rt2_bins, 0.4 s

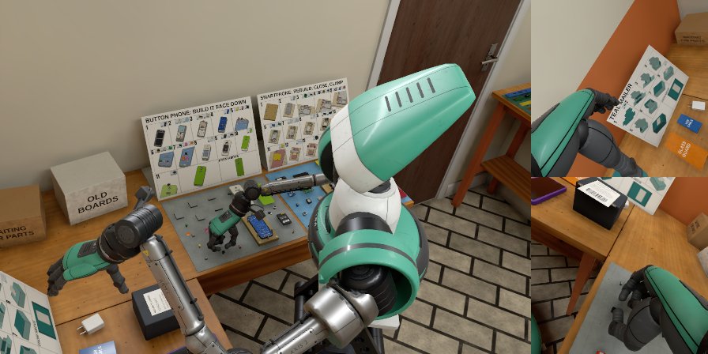R 338 -245 841, -7 16 -98, 86 51 2, 4, tips 18 33 106, 18 61 108, 6 43 74, -10 40 66, -22 39 60. L 530 276 1293, 0 0 -100, -100 0 0, 96, tips 15 12 123, 21 -106 124, 4 -106 125, -13 -107 122, -28 -104 102. Base. Camera 237 854 2098, 0 -76 -64, -99 -8 11

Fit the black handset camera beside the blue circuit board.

0 126 127 118 128 128 128 243 128 128 128 128 128 128 128 128 128 128 128 128 128 128 128 128 128 128 128 128 128 0 128 128 128 128 128 128 128 128 128 128 128 128 128 128 128 128 128 128
